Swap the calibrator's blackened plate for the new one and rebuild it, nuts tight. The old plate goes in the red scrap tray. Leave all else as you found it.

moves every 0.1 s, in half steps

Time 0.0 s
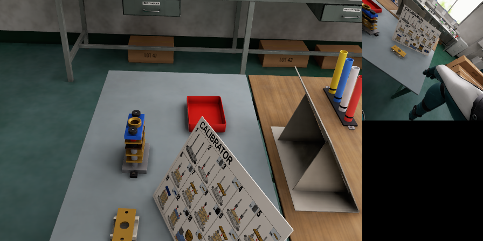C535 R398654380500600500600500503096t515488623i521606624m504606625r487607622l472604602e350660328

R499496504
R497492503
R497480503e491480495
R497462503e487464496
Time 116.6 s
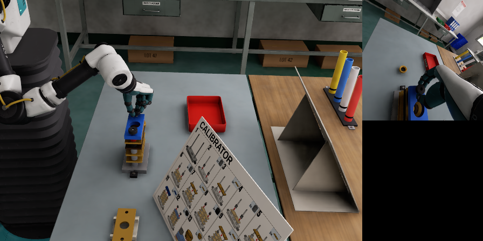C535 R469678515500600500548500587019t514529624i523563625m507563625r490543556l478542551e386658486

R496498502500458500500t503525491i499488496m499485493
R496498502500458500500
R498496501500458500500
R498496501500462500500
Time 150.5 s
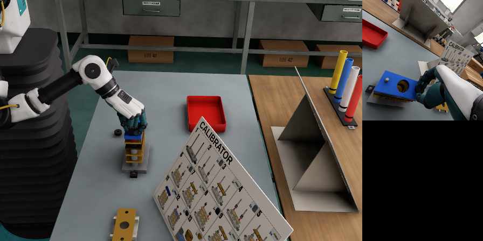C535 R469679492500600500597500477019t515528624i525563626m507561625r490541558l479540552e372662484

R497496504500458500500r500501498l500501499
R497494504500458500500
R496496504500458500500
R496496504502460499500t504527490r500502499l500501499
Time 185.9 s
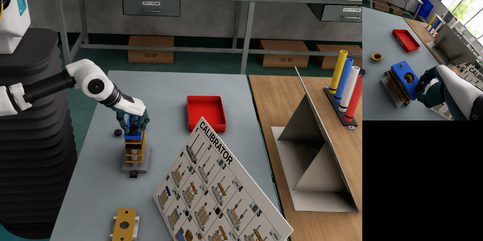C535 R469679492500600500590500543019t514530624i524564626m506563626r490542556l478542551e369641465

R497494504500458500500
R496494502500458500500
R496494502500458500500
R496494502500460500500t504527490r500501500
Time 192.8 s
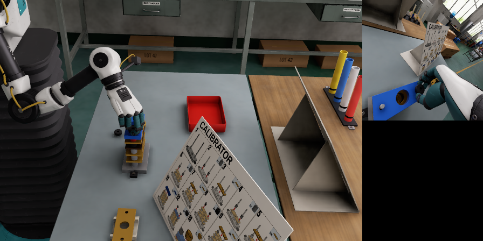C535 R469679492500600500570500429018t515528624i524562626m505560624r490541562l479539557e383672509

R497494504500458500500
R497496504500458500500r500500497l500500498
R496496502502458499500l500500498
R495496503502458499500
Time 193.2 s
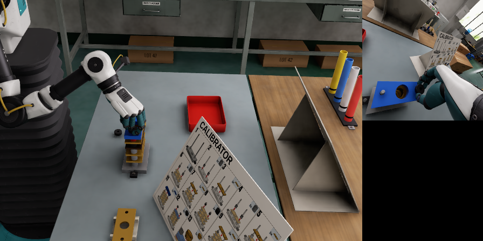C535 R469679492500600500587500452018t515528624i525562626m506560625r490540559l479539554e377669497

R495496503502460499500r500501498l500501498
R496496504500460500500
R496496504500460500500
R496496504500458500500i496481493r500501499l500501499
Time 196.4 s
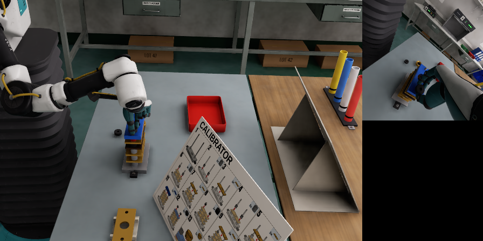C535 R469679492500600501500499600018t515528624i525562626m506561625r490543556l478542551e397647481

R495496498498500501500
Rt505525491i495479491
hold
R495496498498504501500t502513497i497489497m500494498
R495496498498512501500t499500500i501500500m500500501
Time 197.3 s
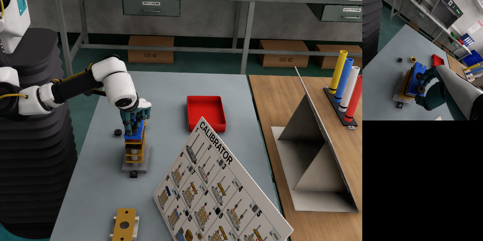C535 R468678492500600500528500596034t515521624i525571626m505570626r490542557l478541551e389646475

R498496501500574500500t500495500i499509499m501511499r500498506l500499504
R499498503500574500500i499502500m501503500r500499504l500499503
R499498503500574500500r500500503l500499506
R499496503500574500500r500500502
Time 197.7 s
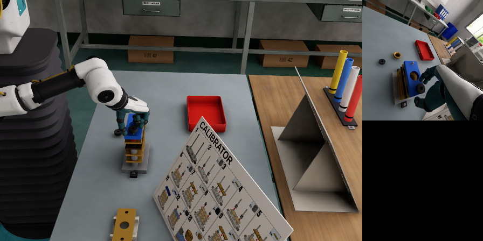C535 R468678492499600500571501571043t515518624i524576626m506576625r490540562l478539557e376642466

R499496503500574500500r500500502
R499498503501572497500r500500502l501500501
R499498503499572498500r500500502
R499498503500574500500r500500502
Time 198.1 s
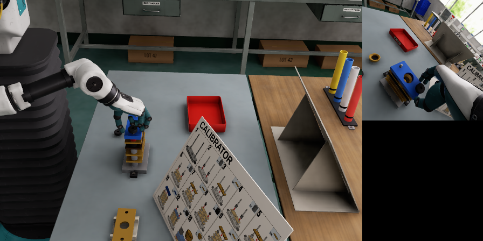C535 R468678492500600500596500529042t515518624i524575626m506576625r490540565l479539559e369642465

R499496503500574500500
R501498502500574500500
R501498502500574500500
R502498504498574501500
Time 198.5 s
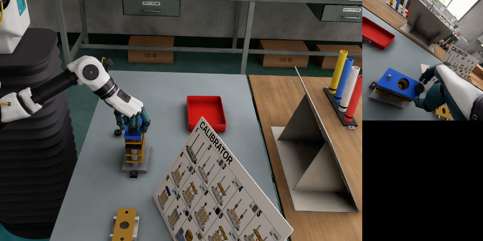C535 R468678491501600501598499480042t515518624i524575626m506576625r490540565l479539559e370658478

R500498504499572503500
R500500504499572503500
R499500503499572503500
R499500503499574503500
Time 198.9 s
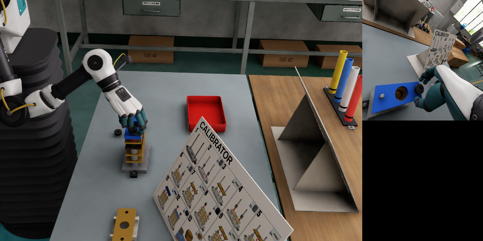C535 R468678491501600501577500436042t515518624i524575626m506576625r490540565l479539559e379671501

R499498503499574503500
R500498504499572503500
R498498505499568503500
R498498505499562503500
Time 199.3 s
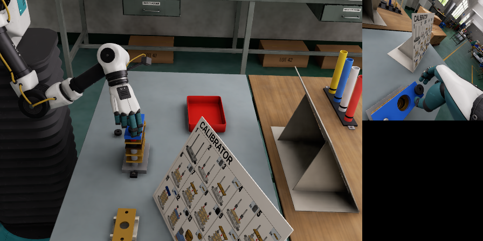C535 R468678492501600500539500408042t515518624i524575626m506576625r490540565l479539559e389672517

R500498504498548501500
R500496504500534500500
R499496503500520500500
hold
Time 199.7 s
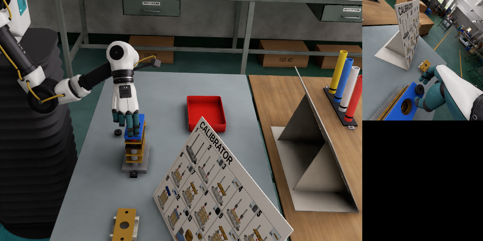C535 R469678492501600500518500402042t515518624i524575626m506576625r490540565l479539559e395671522

hold
hold
R499498503t500504501i499494500m500495500
R499500503
R498500501t500504500i500494500m500495500
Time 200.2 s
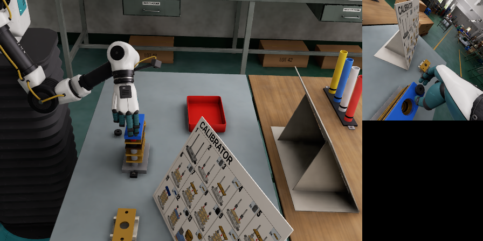C535 R469679492500600500518500402034t515521625i523570626m506571625r490540565l479539559e395671523

Rt500505500i500494500m500495500
R496496502500496500500t500505500i500494500m500495500
R497496504500490500500t500505500i500494500m500495500
R497496504500480500500t500505500i500494500m500495500
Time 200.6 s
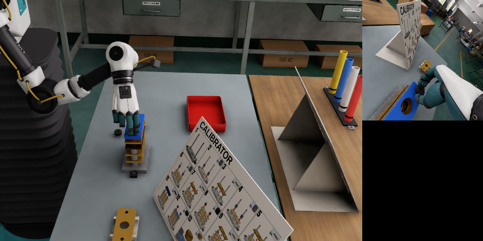C535 R468679492500600500521500402025t516525625i524565626m506566625r490540565l479539559e394671522

R498498501500472500500t499500500i500499500m500495500
R498498501500466500500i500499499
R499498503500460500500t500512497i499492498m500496498r500500499
R497496504500458500500t502524493i498487496m499493496r500500497l500500498
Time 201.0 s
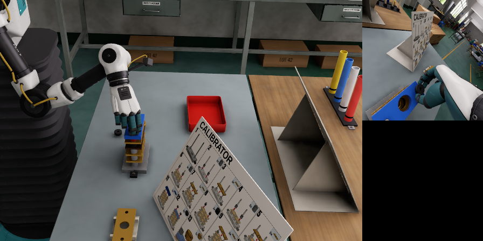C535 R468679492500600500545500411021t515527625i524564626m506562625r490540565l479539559e390672518

R499496503500458500500t502523493i498487496
R499494503500458500500t502522493i498486496m500492497r500500497l501500497
R498494501500460500500i498485495m500492497r500500497
R498496501500460500500t502522493l501501497
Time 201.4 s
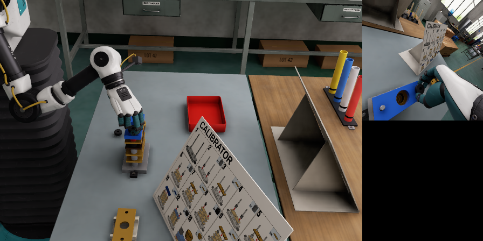C535 R468679492500600500568500426019t516528624i525563626m506562625r491540561l480539556e384673511

R499496503500458500500t502523492m500491496r500500497
R499496503502458499500t502525492i497484495m500491496l500500498
R497496504502458499500t502526491m500490496r499501497l500500498
R497496504500460500500t503527490i496483494l500500498
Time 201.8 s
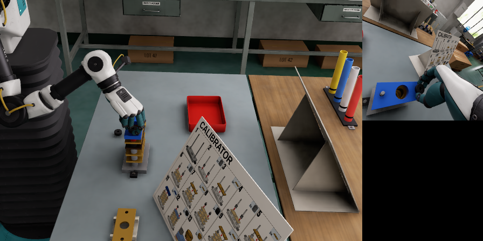C535 R469679492500600500586500448019t516529624i525563626m506562625r490540558l479540553e378670500

R499496503500460500500t503528489m499489495l500501498
R499496503500458500500i496482493r500501499
R499496503502458499500l500501499
R499496503502458499500i497481493r500501499
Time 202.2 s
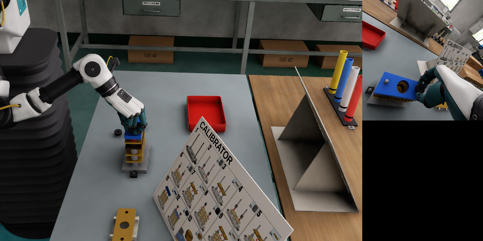C535 R469679492500600500597500474018t516529624i524564626m506562625r490541557l479541551e373664487

R499496503500460500500
R499496503500460500500
R497496504500460500500r500501499l500501499
R497496504502458499500
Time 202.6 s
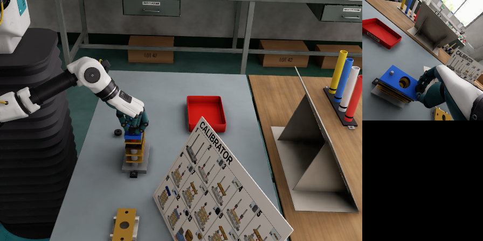C535 R469679492500600500600500501018t516530624i525564626m505562625r490542556l478542551e369655475

R497494504502458499500
R496494502500458500500
R498494501500458500500
R498494501500458500500
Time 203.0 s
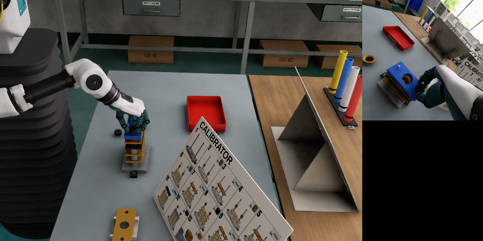C535 R469679492500600500595500530018t516530624i525564626m505562625r490543555l478542550e368645467

R496494502500458500500
R496494502500460500500
R496494502500460500500
R496494502500458500500
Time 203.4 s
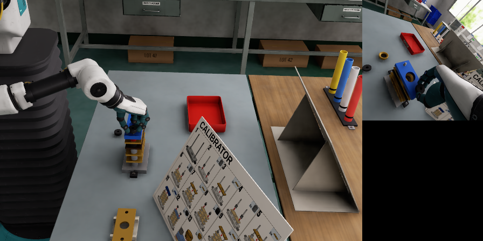C535 R469679492500600500586500552018t515530624i525564626m505563625r490543555l478542550e370640464

R496494502500458500500
R496494502500458500500
R496494502500458500500
R496494502500458500500
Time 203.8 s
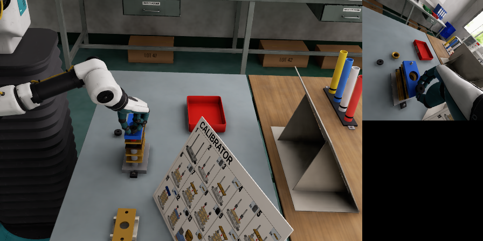C535 R469679492501600501565499576018t515530624i525564626m505563625r490543555l478542550e375641466

R496494502498458501500
R495494503498458501500t503526490i496480492m500487494
R495494503498458501500
R495494503499458503500
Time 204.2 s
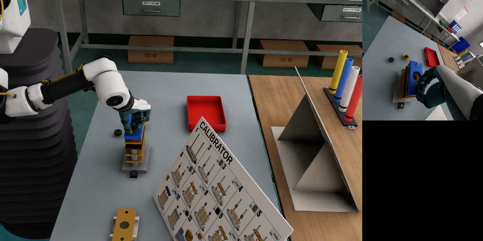C535 R469679492501600500542500591018t515530624i525563626m505563625r490543555l478542550e382644470

R496494500499458503500
R496494500500458500500
R496494500500458500500
R496494500498462501500
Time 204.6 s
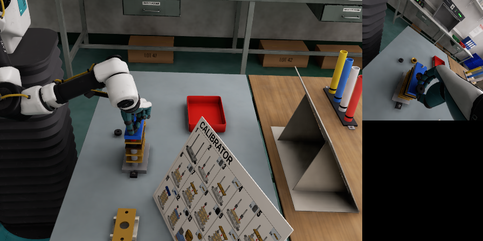C535 R469679492501600501515499599018t514530624i525563626m505563625r490543555l478542550e390647476

R496494500498466501500
R496494500498476501500t505527490
R496494500498484501500
R496494500498492501500
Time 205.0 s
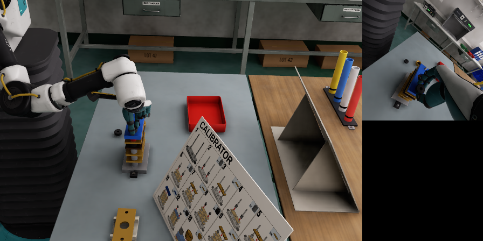C535 R469679492501600501500499600018t515529624i525563626m505562625r490543555l478542550e396647480

hold
hold
R494494501498508501500t504521493i496485495m500491496
R496494500499518503500t501507499i499495499m500497499
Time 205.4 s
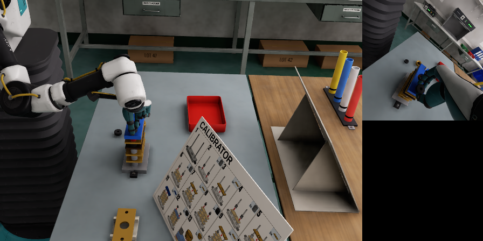C535 R469679492501600501502499600019t515529624i524563626m505563625r490543555l478542550e396647480

R496494500499534503500t500499500i500501500m500501500
R496494500498548501500t501497500i501503500m500503500
R496496500498560501500t501495499i500505499m500504499
R496496502500568500500t501489499i500513499m500512499r500500503l500498504
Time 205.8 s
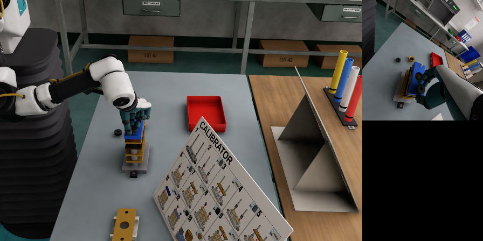C535 R468678492499600500534500594028t515525624i525568626m505568625r490543556l478542551e387646474

R498498501500574500500t500491500i499510499m501512499r500499504l500499503
R499498503500576500500t500495500i499506500m501507500r500498507l501498506
R501498502499574498500i499500500m501500500r500499504l501499503
R501496502499574498500r500500504l500500502
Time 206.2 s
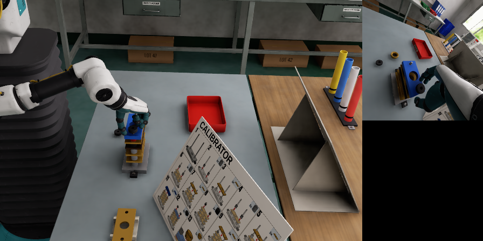C535 R468678492500600500575500566043t515518624i524576625m506576625r490541562l479539556e375641466

R499496503499572498500r500500502l500500502
R499496503502574499500r500500502
R499498503502574499500r500500502
R501498502500574500500l500500502
